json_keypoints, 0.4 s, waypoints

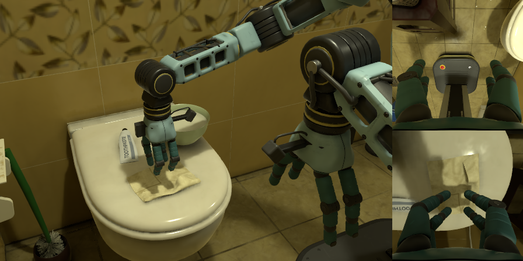R 450 -403 62, 0 1 -100, -4 100 1, 23, tips 18 -20 131, 19 19 131, -19 20 131, -19 -20 131. L 348 -12 232, 0 0 -100, 0 -100 0, 112, tips 19 66 131, 19 -66 131, -19 -66 131, -19 66 131. Camera 677 314 629, -34 -77 -54, -91 41 0
{"right": {"points": [449.6, -403.9, 182.0, 450.5, -424.1, 61.8, 448.9, -381.3, 62.2], "thumb": [18.2, -19.7, 130.7], "index": [18.6, 19.4, 130.7], "middle": [-18.6, 19.6, 131.0], "ring": [-18.6, -20.0, 131.1]}, "left": {"points": [348.6, -11.6, 352.1, 348.1, -77.4, 232.1, 348.5, 54.3, 232.1], "thumb": [18.6, 66.1, 131.1], "index": [18.6, -66.0, 131.1], "middle": [-18.6, -66.0, 131.1], "ring": [-18.6, 66.1, 131.1]}}

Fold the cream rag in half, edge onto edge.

{"right": {"points": [445.9, -409.6, 140.0, 447.7, -428.8, 19.6, 442.9, -386.1, 20.4], "thumb": [18.2, -20.0, 130.8], "index": [18.6, 20.3, 131.0], "ring": [-18.6, -20.2, 131.1]}, "left": {"points": [348.5, -11.6, 352.4, 348.2, -77.6, 232.5, 348.6, 54.1, 232.4]}}
